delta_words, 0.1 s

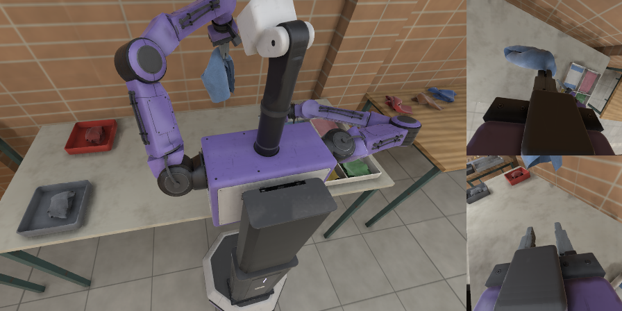R 159 647 811, -88 39 28, 31 0 95, 42. L -23 379 848, 4 92 40, 92 -19 35, 3. Base. Camera 1667, 2 76 65, 100 -3 0

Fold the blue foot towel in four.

R left 7 up 2 away 3 cw 1 L right 11 down 12 near 17 ccw 4 tipright 1 close 3 B500500500
